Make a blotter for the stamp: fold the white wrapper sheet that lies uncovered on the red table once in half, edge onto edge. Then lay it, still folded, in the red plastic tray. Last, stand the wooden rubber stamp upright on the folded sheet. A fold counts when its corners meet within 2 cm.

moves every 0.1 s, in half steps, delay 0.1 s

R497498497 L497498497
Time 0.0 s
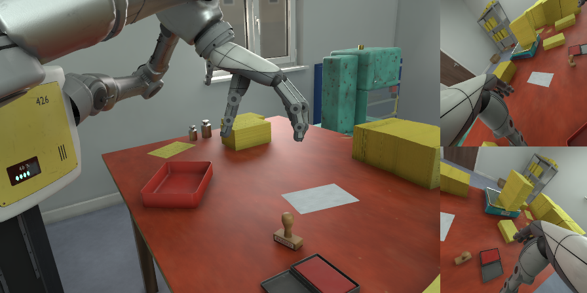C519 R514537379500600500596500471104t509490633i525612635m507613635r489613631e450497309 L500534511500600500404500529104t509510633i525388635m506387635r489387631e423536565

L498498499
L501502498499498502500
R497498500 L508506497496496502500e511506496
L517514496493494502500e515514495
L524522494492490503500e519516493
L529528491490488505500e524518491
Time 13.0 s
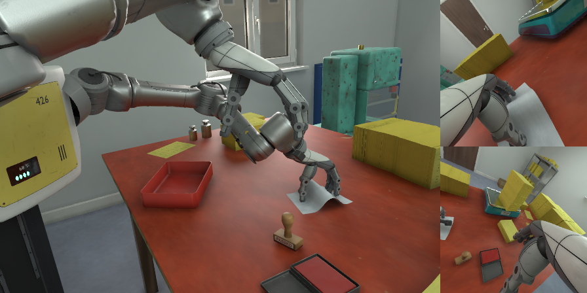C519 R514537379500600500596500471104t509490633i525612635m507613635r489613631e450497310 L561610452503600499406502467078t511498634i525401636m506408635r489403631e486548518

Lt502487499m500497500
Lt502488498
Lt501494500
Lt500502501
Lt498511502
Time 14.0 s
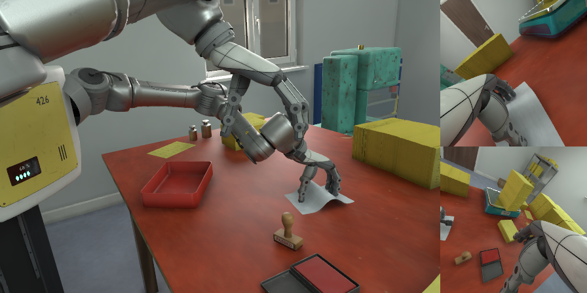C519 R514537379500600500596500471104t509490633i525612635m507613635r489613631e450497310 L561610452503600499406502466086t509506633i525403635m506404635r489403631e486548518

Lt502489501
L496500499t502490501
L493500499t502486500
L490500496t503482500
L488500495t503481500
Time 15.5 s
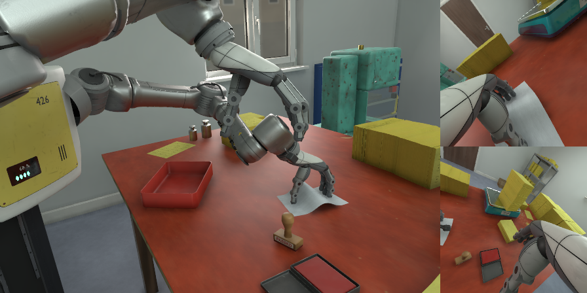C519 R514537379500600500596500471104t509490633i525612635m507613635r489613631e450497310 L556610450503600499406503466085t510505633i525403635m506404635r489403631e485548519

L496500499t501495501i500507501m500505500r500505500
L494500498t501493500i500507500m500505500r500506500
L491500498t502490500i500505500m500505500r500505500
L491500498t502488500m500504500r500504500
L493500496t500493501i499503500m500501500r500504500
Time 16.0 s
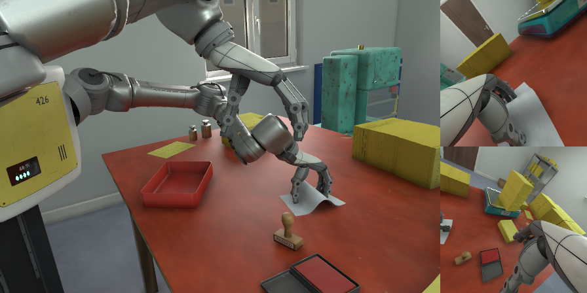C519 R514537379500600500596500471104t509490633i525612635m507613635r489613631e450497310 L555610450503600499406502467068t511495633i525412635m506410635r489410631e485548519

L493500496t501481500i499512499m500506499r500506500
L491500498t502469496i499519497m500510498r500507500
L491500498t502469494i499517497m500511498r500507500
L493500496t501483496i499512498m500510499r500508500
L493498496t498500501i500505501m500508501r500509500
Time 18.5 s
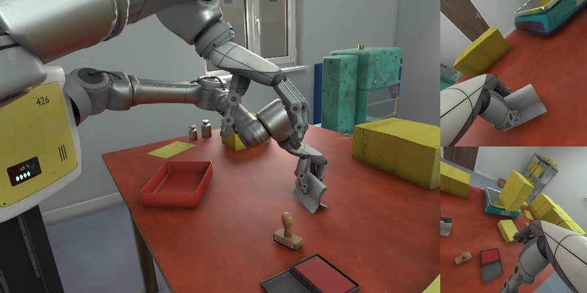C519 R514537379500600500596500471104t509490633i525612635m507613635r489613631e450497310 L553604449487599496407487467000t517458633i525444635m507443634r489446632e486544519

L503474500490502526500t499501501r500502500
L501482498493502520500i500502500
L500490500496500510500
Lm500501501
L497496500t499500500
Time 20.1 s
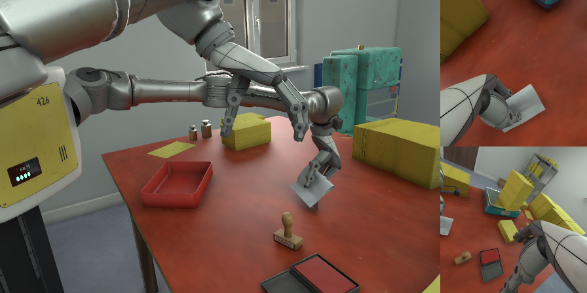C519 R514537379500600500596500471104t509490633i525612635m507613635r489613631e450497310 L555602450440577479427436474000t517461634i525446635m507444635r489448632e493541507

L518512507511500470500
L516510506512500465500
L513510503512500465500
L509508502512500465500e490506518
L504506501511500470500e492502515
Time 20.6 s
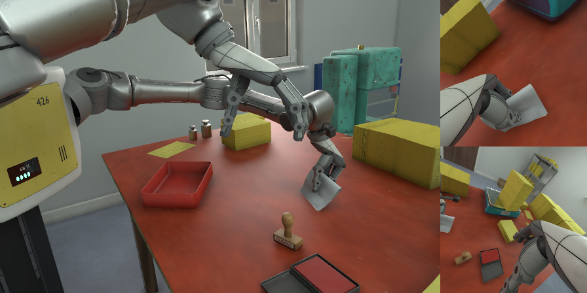C519 R514537379500600500596500471104t509490633i525612635m507613635r489613631e450497309 L561605452459590486415457470000t517461634i525446635m507444635r489448632e491542511

L500504500507500477500
L497502497505500486500
hold
hold
L490502496503500487500
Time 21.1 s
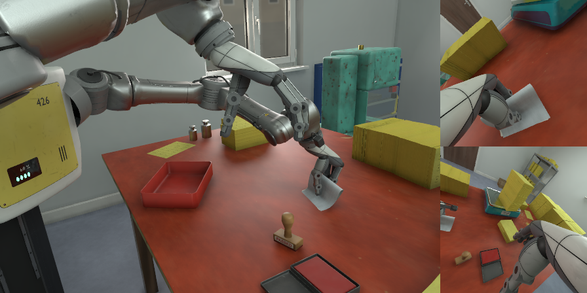C519 R514537379500600500596500471104t509490633i525612635m507613635r489613631e450497310 L563607452479598493408478468000t517461634i525446635m507444635r489448632e489543514

L483506495508500475500t500501500i500498500m500497500r500497500
L487506499511500470500t499504500i500491501m500492500r500493499
L497506500511500470500t499506500i501484502m500489500r500488500
L500504497508500473500i500489500m500491500r500485501
L497504497508500478500r500491500
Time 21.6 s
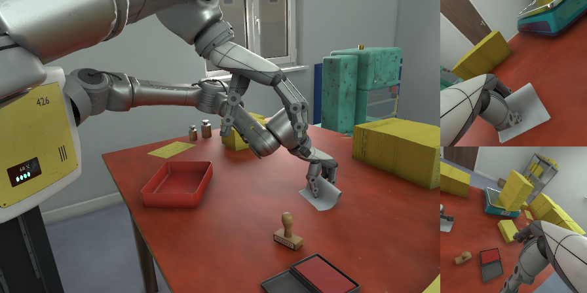C519 R514537379500600500596500471104t509490633i525612635m507613635r489613631e450497310 L563609452500600500406500467012t516465634i525437637m507436635r489441631e487546517

L498500499505500486500r500495499
hold
Lr500499500
hold
Li500493499m500491500r500491500
Li499491500r500489501
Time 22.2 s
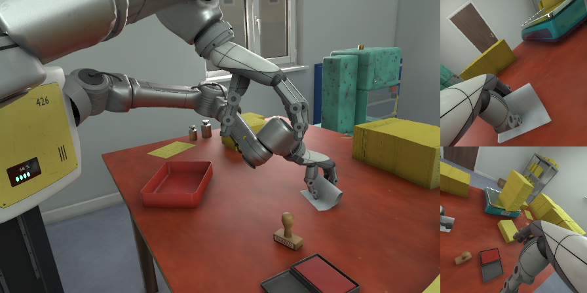C519 R514537379500600500596500471104t509490633i525612635m507613635r489613631e450497310 L563609452511599503406511467019t516467634i525432636m507432635r489431631e486549518

Li498486502m499486503r500486502
Li499486502m499486503r499486502
Li500486500m499486502r499486501
Li501485499m500485501r499486500
L497504500i501486499m500485500r499486499
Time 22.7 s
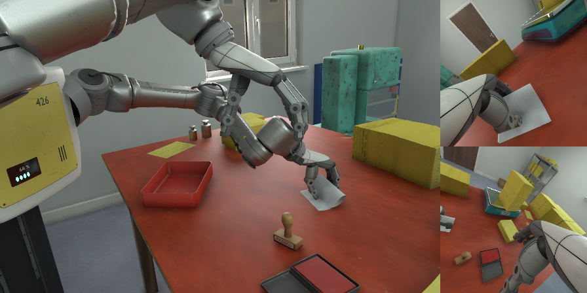C519 R514537379500600500596500471104t509490633i525612635m507613635r489613631e450497310 L563609452511599503406511467040t516468634i524412637m506411638r488409633e486549518

Li501486498m500485499r499486498
Li501486497m500485498r499486497
Li501486497m500485498r499486497
Li501486496m500485497r499486496
Li501486495m500485496r499486495
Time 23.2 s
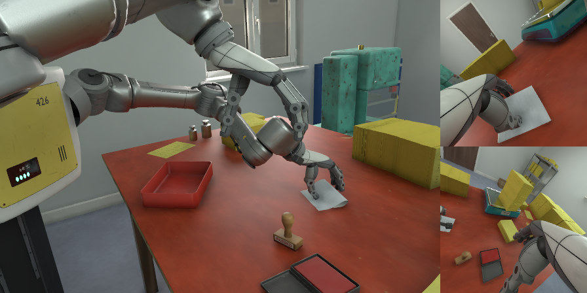C519 R514537379500600500596500471104t509490633i525612635m507613635r489613631e450497310 L563609452511599503406511467064t516468634i525388634m506386637r487386630e486549518

Li501487494m500485495r499486494
Li501487493m500486494r499490496
L497502500504500495500i501490495m500489496r500493497
L498500499505500488500m500493497r500495498
L496500499506498484500i500498499
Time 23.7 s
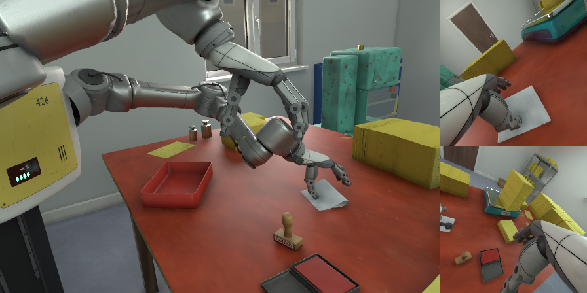C519 R514537379500600500596500471104t509490633i525612635m507613635r489613631e450497310 L563609452512599504406512467087t516468634i527367624m506362629r485367623e486549518

L493500499507498480500
L493500499510500477500
L493500499510500474500
L493500496510500477500
L494500498507500482500e502512489
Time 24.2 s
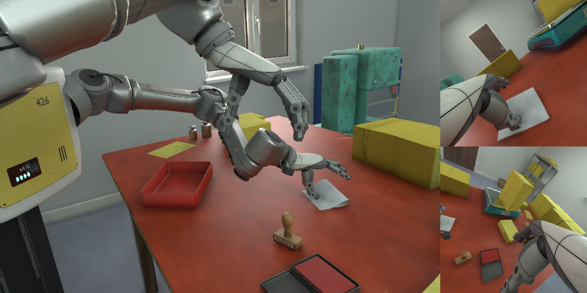C519 R514537379500600500596500471104t509490633i525612635m507613635r489613631e450497310 L563608452531595510411533468088t516467634i527365623m506359628r485363622e485553518

L496500499504500490500
hold
hold
hold
Li499509505m501514506r503513507
Li499513507
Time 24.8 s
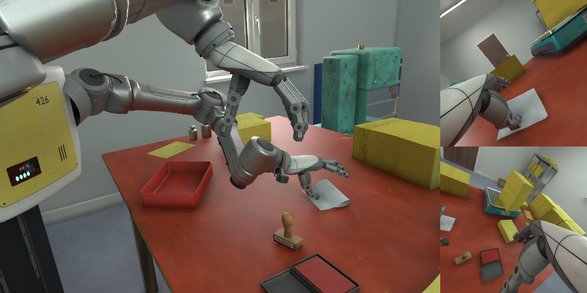C519 R514537379500600500596500471104t509490633i525612635m507613635r489613631e450497310 L562608452539591513414541470088t516466634i527365623m506359628r485363622e484554517

Li501513507m501514506r502514506
Li501514506m500515504r500514505
Li500514505m500515504r500514504
Li499514505m500515503r500514504
Li499514503m500515502r501513502
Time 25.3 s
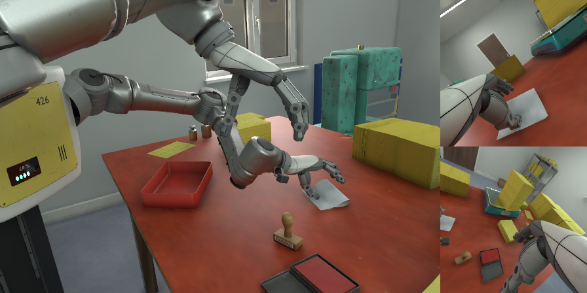C519 R514537379500600500596500471104t509490633i525612635m507613635r489613631e450497310 L562608452539591513414541470066t516466634i527384633m507382636r488384632e484554517

Li499509502m500515501r501510501
Li500503500m500511500r500507500
Li500503500m500508499r500505499
Lr500505499
Li500504500m500504498r500504499
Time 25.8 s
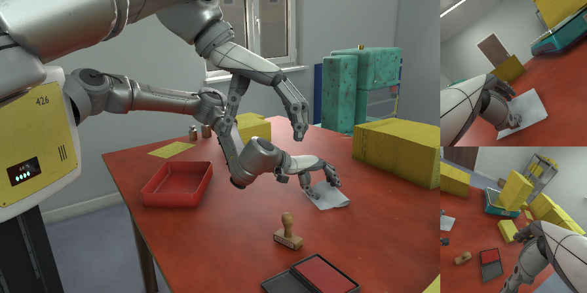C519 R514537379500600500596500471104t509490633i525612635m507613635r489613631e450497310 L562608452539591513414541470047t516465634i526400637m507405639r489403634e484554517

Li499504500m500504498r500505499
Lm500504498r500504499
L500500500496506510500i500503500r500504499
L499502502494512522500i500503499r500502499
L502502501490514526500
L504502501488514529500i500503499
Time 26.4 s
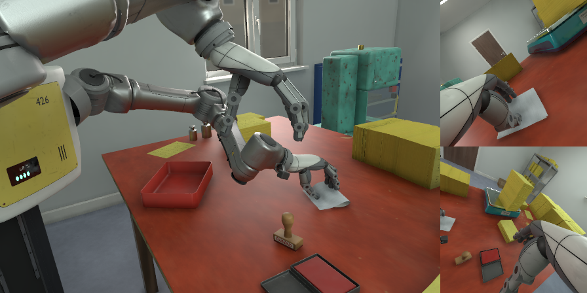C519 R514537379500600500596500471104t509490633i525612635m507613635r489613631e450497310 L562609452532594510410533472038t516463633i525407637m507411636r489411632e484552519

L504502501486510531500i500504499
L504502501488504529500
L503502500490500526500
L501500498493500523500e512484486
L500502497497500516500
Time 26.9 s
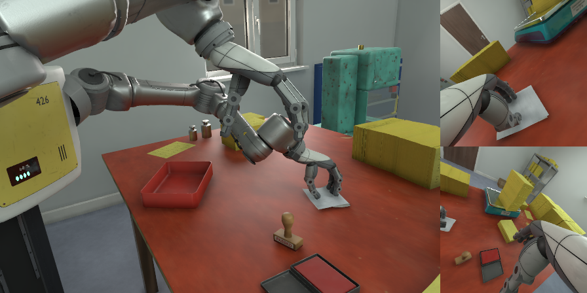C519 R514537379500600500596500471104t509490633i525612635m507613635r489613631e450497310 L563610452506600497403505477035t516463633i525412635m507411636r489411631e484546521

L498504499498500509500
L497504500499500504500
Lm499501501
hold
Lm499501502
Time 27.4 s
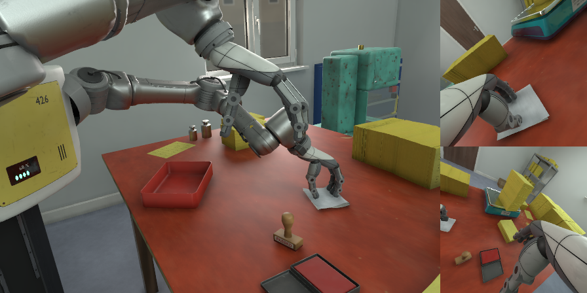C519 R514537379500600500596500471104t509490633i525612635m507613635r489613631e450497310 L563609452498600495403497477039t516467634i525412635m506411635r489411631e485544520

L496504499t498513500i500506500m500507500r500507500
L496492499503500500500t497517500i500503500m500505500r500503500
L498480499504500498500t497517500i500498500m501500500r500498500
L510464501503500497500m500496500
L520460501m500496500
L530464505
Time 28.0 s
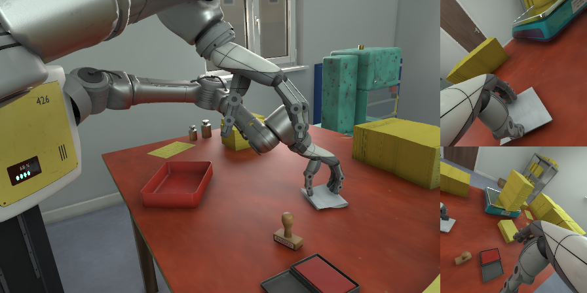C519 R514537379500600500596500471104t509490633i525612635m507613635r489613631e450497310 L564606452499600497403498477056t513486634i525412635m507414635r489412631e486542520

L533472505m500499500
L520484504
L506492500501500498500e505496491
Le505494494
hold
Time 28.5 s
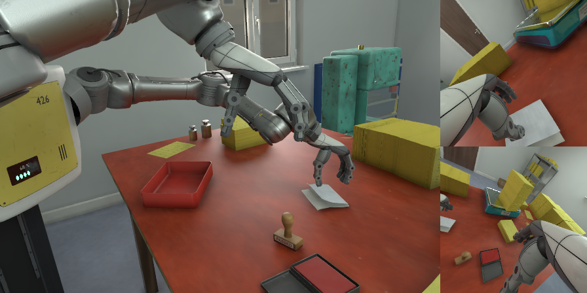C519 R514537379500600500596500471104t509490633i525612635m507613635r489613631e450497309 L570601453499600497403498477059t512487634i525412635m506412635r489411631e488539518

hold
hold
hold
hold
hold
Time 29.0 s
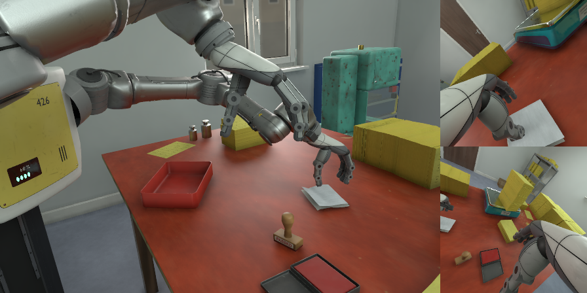C519 R514537379500600500596500471104t509490633i525612635m507613635r489613631e450497310 L570600453499600498403499477059t512487634i525412635m506412635r489411631e488539518

hold
hold
Li500510501m500509501
Li502507502m501507503
Li502507501m501507502
Li500508500m500509500
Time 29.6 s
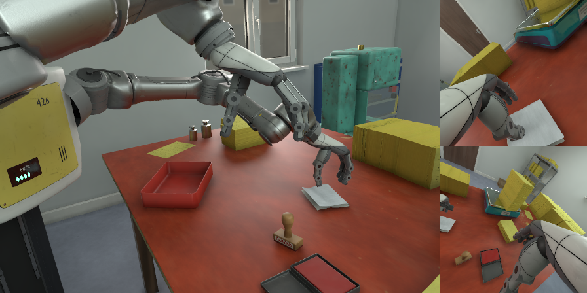C519 R514537379500600500596500471104t509490633i525612635m507613635r489613631e450497310 L570600453499600498403499477053t512487634i526418637m507418637r489411631e488539518

Li499509500m500510499
Li499509500m499510499
Li499510499m499510499
Li499508499m500507499
Li499505499m500504499
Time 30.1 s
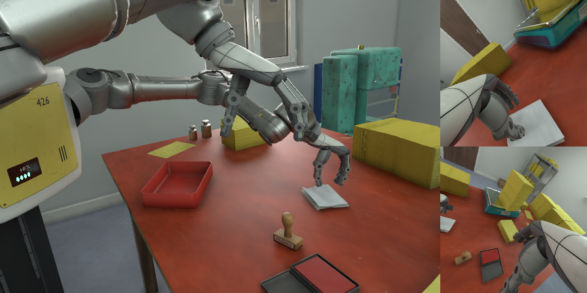C519 R514537379500600500596500471104t509490633i525612635m507613635r489613631e450497310 L570600453499600498403499477039t512487634i526431637m506432636r489411631e488539518

hold
hold
L510510501503506497500
L520524501505512494500
L518530500502512494500
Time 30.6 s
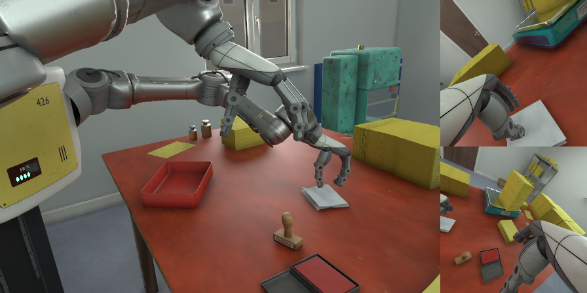C519 R514537379500600500596500471104t509490633i525612635m507613635r489613631e450497310 L572602454500600499402500480035t512487634i525436636m506436636r489411631e488539517

L510530501501508496500
L503524500
L498518499
hold
hold
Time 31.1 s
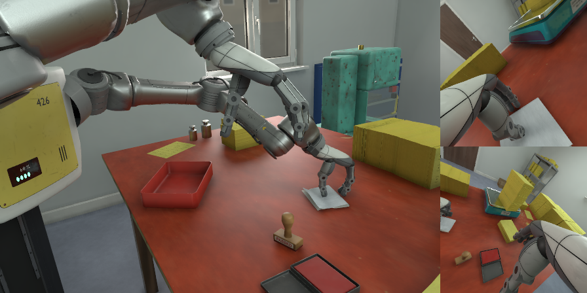C519 R514537379500600500596500471104t509490633i525612635m507613635r489613631e450497310 L575609454503600500401503485035t512487634i525436636m506436636r489411631e488544516

hold
Li500508499m500508498
Li498513495m499513494
Lm499513493
hold
Li500504497m500505495
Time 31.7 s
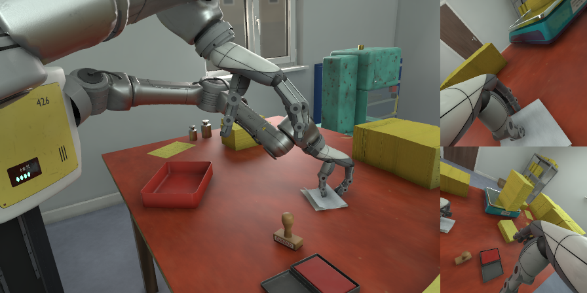C519 R514537379500600500596500471104t509490633i525612635m507613635r489613631e450497310 L575609454503600500401503485023t512487634i523448631m505448630r489411631e488544516

Li500504497m500503496
Li500504497m500503496
Li499504497
Li499503497m500501498
hold
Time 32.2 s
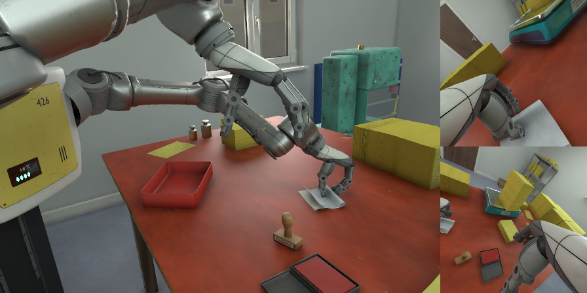C519 R514537379500600500596500471104t509490633i525612635m507613635r489613631e450497310 L575609454503600500401503485018t512488634i522454627m505454624r489411631e488544516

hold
L498498499
hold
L497496500
L497494500
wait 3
L501486498t502488500i502475510m501475512r500512500
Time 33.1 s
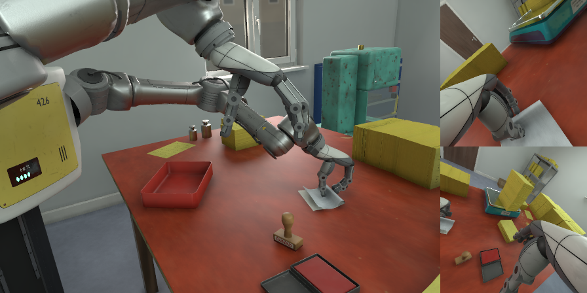C519 R514537379500600500596500471104t509490633i525612635m507613635r489613631e450497310 L575609454503600500401503485017t512488634i522455625m505454623r489411631e488544516

L501474498t501491500i502469510m501470512r500508500
L496466499t501497500i502468507m501469509r500502500
L491468498t499506500i501479501m500483502r500493500
L489474498t499507500i501487500m500487501r500492500
L489484498m500493500
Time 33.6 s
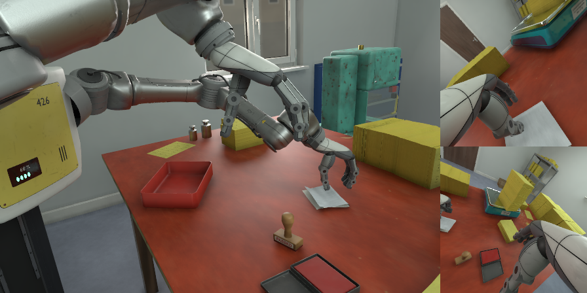C519 R514537379500600500596500471104t509490633i525612635m507613635r489613631e450497310 L575604454503600500401503485043t513481634i524421636m506421635r489417632e488541517

L493492499
L496496499
hold
hold
L464500492501504490500t501495500i500504500m500504500r500503500
L435504486500508482500t501493500i500507500m500507500r500507500e474508539
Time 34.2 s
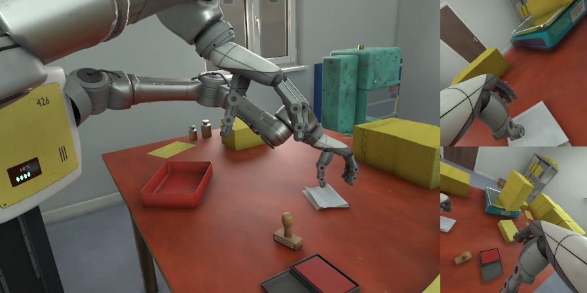C519 R514537379500600500596500471104t509490633i525612635m507613635r489613631e450497310 L573602454503600500401503485058t512486634i525412635m506412636r489411632e487540518

L448512489497506479500m500505500r500510500e478518528
L478520494496504483500t501495500i500505500m500506500r500505500
L494526498t501496500i500505500m500505500r500504500
L498526499499500502500i500502500m500501500
L501518498497500513500t501487498i499508499m500504499r500506500
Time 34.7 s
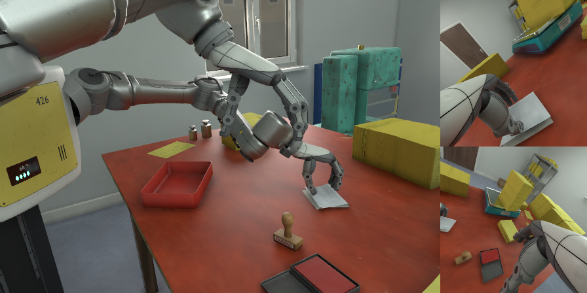C519 R514537379500600500596500471104t509490633i525612635m507613635r489613631e450497309 L564606452517599499402517489041t514478634i525421635m506421636r489420632e482545524

L501512498497500521500t500499500i500501500m500501500r500502500
L503506500499500526500r500499500
L503504500497500524500
L500504500498500514500t499505500
hold
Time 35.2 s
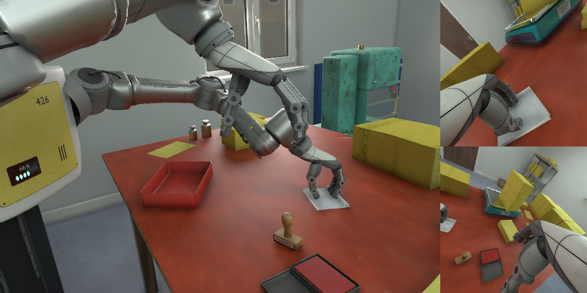C519 R514537379500600500596500471104t509490633i525612635m507613635r489613631e450497309 L565610452499600496401499489034t515474634i525424635m506423635r489422632e485543521

Lt500501500i500498500
hold
L496502499t500502500i500496500m500497500r500498500
L496490499503500497500t499505500i500491501m500492501r500495500
L498476499504500493500t499507500i500488500m501489501r500493500
L508466499i500493500m500493500
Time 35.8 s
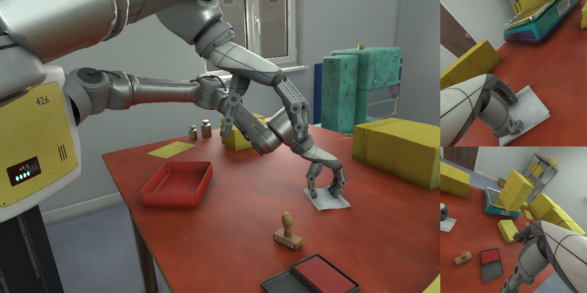C519 R514537379500600500596500471104t509490633i525612635m507613635r489613631e450497310 L565609452498600497401498489043t514479634i525419635m506419635r489419632e485542521

L520464501i500499500m500499500
L530470502i500502500
L533478502
L521486503501500498500e512492484
hold
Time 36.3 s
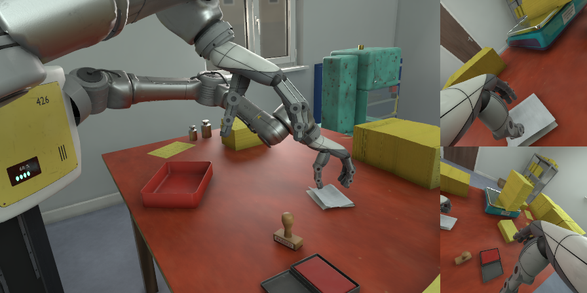C519 R514537379500600500596500471104t509490633i525612635m507613635r489613631e450497309 L571602452500600498401500489053t513484634i525414635m507414636r489414632e487539519

hold
hold
Li500507500m500507500
Li502507501m501507502
Li502507501m501507502
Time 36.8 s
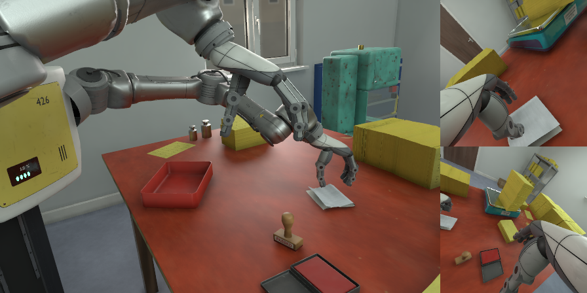C519 R514537379500600500596500471104t509490633i525612635m507613635r489613631e450497310 L572601453501600498401501489052t513484634i525416635m506416636r489414632e487538518

Li501506501m500508501
Li499507500m499510499
Li499508500m499511498
Li499509499m500509498
Li499508499m500505499
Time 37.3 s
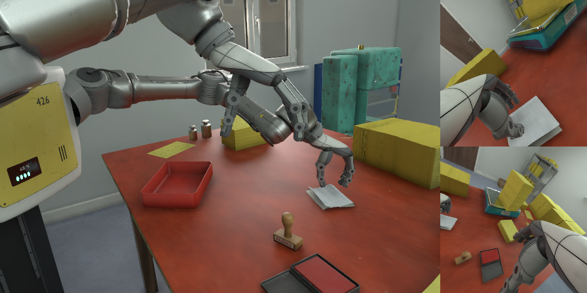C519 R514537379500600500596500471104t509490633i525612635m507613635r489613631e450497310 L572601453501600498401501489038t513484634i526428636m506431636r489414632e487538518

hold
hold
hold
L511508499501494498500
L526520501504490498500
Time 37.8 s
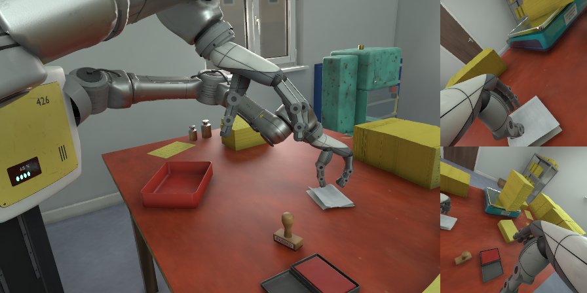C519 R514537379500600500596500471104t509490633i525612635m507613635r489613631e450497310 L573601453501600498401501488032t513484634i525436635m506436635r489414632e487538518

L524528500504492498500
L516528500
L506526502
L500518500
L497508497
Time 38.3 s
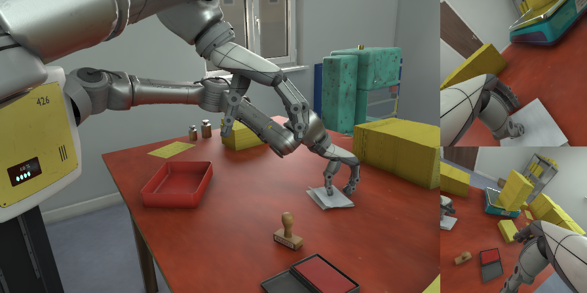C519 R514537379500600500596500471104t509490633i525612635m507613635r489613631e450497310 L578609453501600500401501483032t513484634i525436635m506436635r489414632e489543513

hold
hold
L497500500
Li499508499m500508498
Li498513495m499513493
Lm499512493
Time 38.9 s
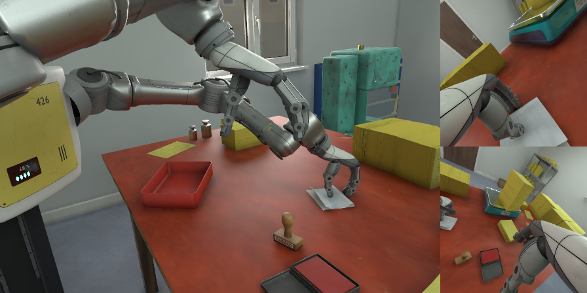C519 R514537379500600500596500471104t509490633i525612635m507613635r489613631e450497309 L578610453502600500401502484029t513484634i525438635m506438635r489414632e489544513

Li499506497m500507495
Li499505497m500504496
Li500505497
hold
Li500502498
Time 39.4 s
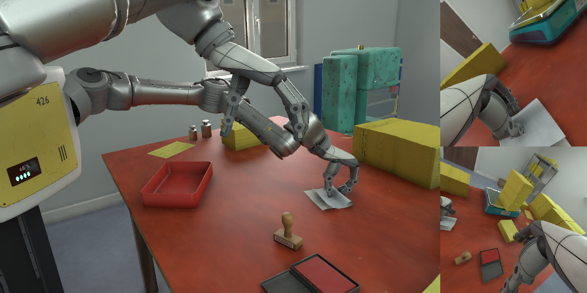C519 R514537379500600500596500471104t509490633i525612635m507613635r489613631e450497310 L578610453502600500401502484016t513484634i523451629m506451626r489414632e489544513

hold
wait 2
Li499504496m500506494
hold
Li499504496m500505494
Li499503496m500503495
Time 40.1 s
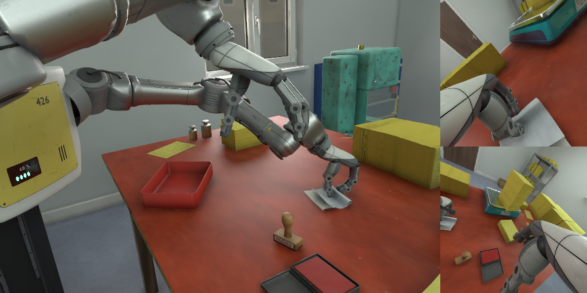C519 R514537379500600500596500471104t509490633i525612635m507613635r489613631e450497310 L578610453502600500401502484012t513484634i522455625m505455622r489414632e489544513

Lm500502495
Li500502496m500501496
Li500502496
Li500502496
hold
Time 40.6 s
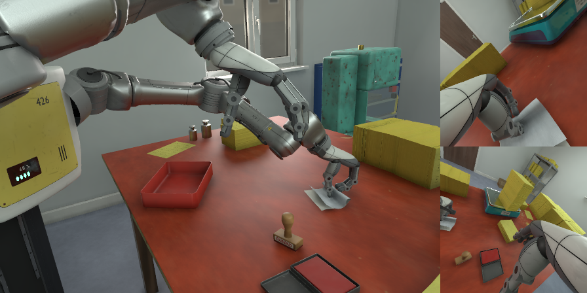C519 R514537379500600500596500471104t509490633i525612635m507613635r489613631e450497310 L578610453502600500401502484008t513483634i521460619m506459614r489414632e489544513

hold
Li500498504
hold
Li500498504
Li501498504
Li501497504
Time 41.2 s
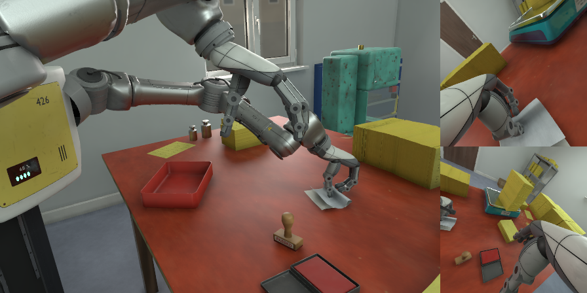C519 R514537379500600500596500471104t509490633i525612635m507613635r489613631e450497310 L578610453502600500401502484008t513483634i521458620m505459614r489414632e489544513

Li501497504
Li501497503
Li500497503
Li500497503
hold
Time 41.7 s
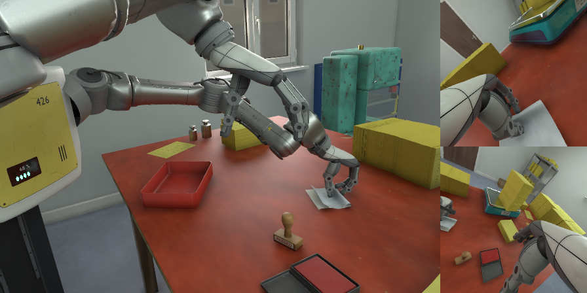C519 R514537379500600500596500471104t509490633i525612635m507613635r489613631e450497310 L578610453502600500401502484011t513483634i523453627m505459614r489414632e489544513

Li500499501
hold
Li501491505m500494507
Li502488505m500490509
Li502489504m501490508
Li501494502m501490507
Lm500493506
